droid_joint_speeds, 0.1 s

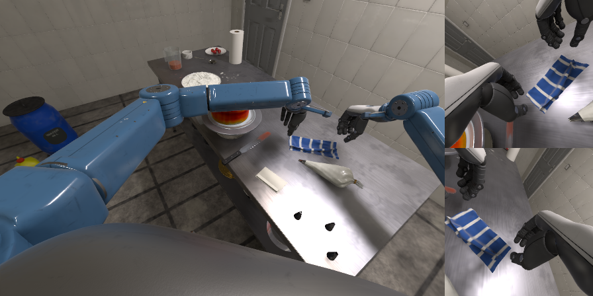R joints 44 48 -33 94 52 -72 12, 828 -391 93, 0 -1 -100, 97 24 0, 28, tips 21 42 177, 30 91 178, 6 91 178, -17 92 172, -39 95 155. L joints 77 10 -85 83 46 -71 59, 811 -157 93, 0 1 -100, -95 31 0, 28, tips 22 -42 177, 30 -91 178, 6 -91 178, -18 -92 172, -39 -95 155. Torso joints 381. Camera 136 15 653, 65 16 -75, 23 -97 0

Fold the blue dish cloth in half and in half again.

[0.00, -0.05, -0.04, -0.06, 0.00, 0.01, -0.05, 0.81, -0.001, 0.026, -0.002, 0.000, -0.010, 0.000, -0.001, -0.026, 0.002, 0.000, 0.000, 0.000, 0.000, -0.016, 0.000, -0.04, -0.05, 0.00, -0.10, 0.06, 0.11, -0.15, 0.81, 0.000, -0.019, 0.000, 0.000, 0.020, 0.000, 0.000, 0.025, 0.001, 0.002, 0.010, 0.000, 0.000, 0.020, 0.000, -0.003]
